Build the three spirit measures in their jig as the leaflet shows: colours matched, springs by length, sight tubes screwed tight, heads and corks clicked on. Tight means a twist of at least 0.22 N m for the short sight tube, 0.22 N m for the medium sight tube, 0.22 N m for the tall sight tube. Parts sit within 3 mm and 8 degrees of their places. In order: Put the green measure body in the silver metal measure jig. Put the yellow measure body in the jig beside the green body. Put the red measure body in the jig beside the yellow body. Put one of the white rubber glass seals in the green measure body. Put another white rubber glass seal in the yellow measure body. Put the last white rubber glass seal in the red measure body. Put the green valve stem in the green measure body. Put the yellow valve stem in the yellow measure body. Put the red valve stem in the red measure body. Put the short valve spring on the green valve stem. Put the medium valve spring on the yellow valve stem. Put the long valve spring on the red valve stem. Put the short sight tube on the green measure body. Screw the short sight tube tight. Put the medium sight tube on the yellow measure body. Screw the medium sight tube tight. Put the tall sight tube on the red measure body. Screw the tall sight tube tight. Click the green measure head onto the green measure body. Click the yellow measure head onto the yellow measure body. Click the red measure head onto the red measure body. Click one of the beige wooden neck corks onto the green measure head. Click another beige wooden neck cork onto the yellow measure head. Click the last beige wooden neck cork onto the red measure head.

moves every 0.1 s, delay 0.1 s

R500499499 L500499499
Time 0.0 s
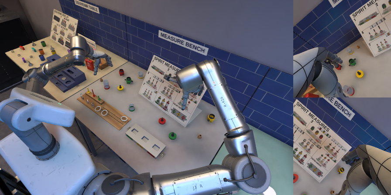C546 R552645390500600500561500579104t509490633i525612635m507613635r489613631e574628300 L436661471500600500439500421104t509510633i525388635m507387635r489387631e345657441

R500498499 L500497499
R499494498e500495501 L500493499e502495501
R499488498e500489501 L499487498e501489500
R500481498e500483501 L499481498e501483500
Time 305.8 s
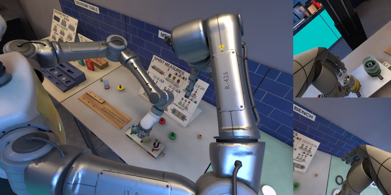C546 R548597359500600500587500549104t509490633i525612635m507613635r489613631e533581268 L501697379499600501579500562032t514475634i526426635m507427635r489454560e464610442

L496500502501555500500t499478494e520496460
L497500503501556500500t499478494e516496465
L497500503502556500500t499478494m500508498
L497500503502555500500t499478494e510493476
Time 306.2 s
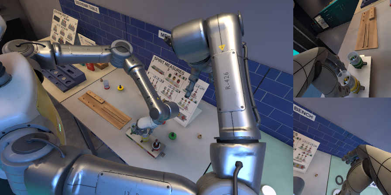C546 R548597359500600500587500549104t509490633i525612635m507613635r489613631e533581268 L501697379501600501599499489032t514475634i526426635m507427635r489454560e472608427

L498500504501555500500t499478494
L499500504501554500500t499478494
L498500503501538500500t499478494m500508497e503489495
L498500502501517499500t499477494i498512497
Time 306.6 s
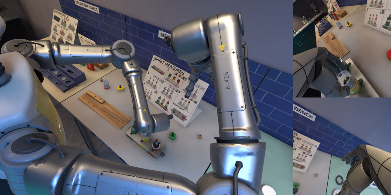C546 R548597359500600500587500549104t509490633i525612635m507613635r489613631e533581268 L501697380502600500563499422032t514475634i526426635m507427635r489454560e474604422

Lt499477494
Lt499477494
Lt499481495i498510497m500506498
Lt499492498i499504499m500503499
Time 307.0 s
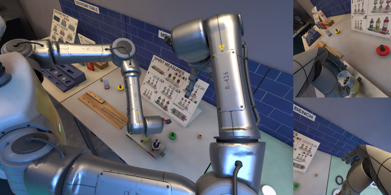C546 R548597359500600500587500549104t509490633i525612635m507613635r489613631e533581268 L501697380503600500550499413032t514475634i526426635m507427635r489454560e475602421

Lt500501500i501500500m500499500
Li500499500
Li500499500m500499500
Lt500499500i500498500m500499500
Lt500501500i500497500m500497500
Lt499505500i500493500m500492500r500501502
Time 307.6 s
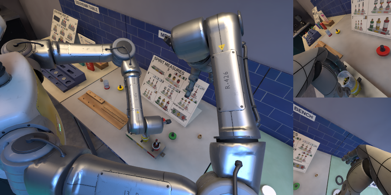C546 R548597359500600500587500549104t509490633i525612635m507613635r489613631e533581268 L501697381503600501550499414037t514478634i526424635m507426635r489454560e475602421

Lt499508500i499492500m500490500r500501506
Lt499506500r500501506
Lt500502500r500501506
Lt500499500r500501505
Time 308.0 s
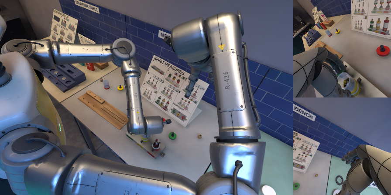C546 R548597359500600500587500549104t509490633i525612635m507613635r489613631e533581268 L501698381503600501550500414053t513485634i526416635m507416635r489455566e475602421

Lt500498500r500501504
L501499500499500501500
L503499501499499503500t500499500
L502500501499483502500
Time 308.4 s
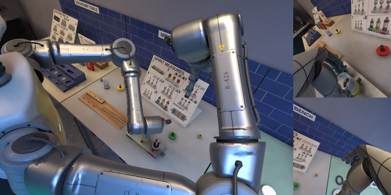C546 R548597359500600500587500549104t509490633i525612635m507613635r489613631e533581268 L501697380502600501550499414052t513484634i525415635m507415635r489456571e475602421

L500500501499463501500
L499500500499450500500
L498499501500447500500e494512512
L498499501500447500500
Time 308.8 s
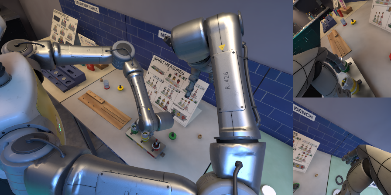C546 R548597359500600500587500549104t509490633i525612635m507613635r489613631e533581268 L502698380500600500582500443052t513483634i525415635m507415635r489456571e474607422

L498499500500447500500e489506523
L498499500499447500500
L498499500499447500500e483504534
L498499501499446500500
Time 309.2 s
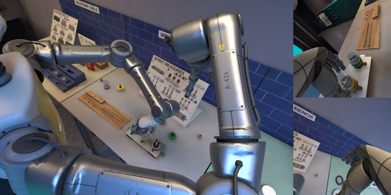C546 R548597359500600500587500549104t509490633i525612635m507613635r489613631e533581268 L502698380500600501599500514052t513483634i525415635m507415635r489456571e470609432

L499499501499446500500
L498499501499447499500e473499541
L498499500499447499500
L498499500499447499500e475485535
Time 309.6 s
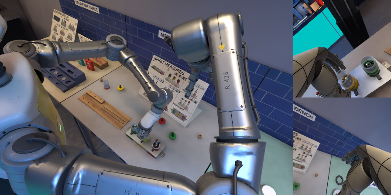C546 R548597360500600500587500549104t509490633i525612635m507613635r489613631e533581268 L502698380500600501562499579052t513483634i525415635m507415635r489456571e461609448

L498500501499447499500
L499498500499456499500e489472517
L498498499498467498500e499468505
L498498499498474498500e498482504
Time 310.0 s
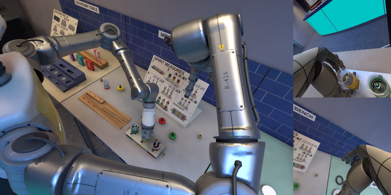C546 R548597360500600500587500549104t509490633i525612635m507613635r489613631e533581268 L502698381499600502495498600052t513483634i525415635m507415635r489456571e454600459

L496499498498476499500e481518517
L495499498499473500500e462557527
L495500500499464499500
L497500501500456498500
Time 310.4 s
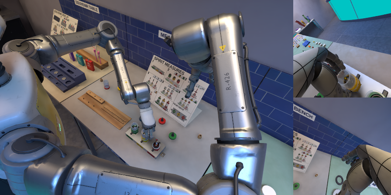C546 R548597359500600500587500549104t509490633i525612635m507613635r489613631e533581268 L502698380499600501459499591052t513483634i525415635m507415635r489456571e447605464

L499499501500450498500
L500499500500448498500
L500499499500447498500e482563472
L500499499501446499500
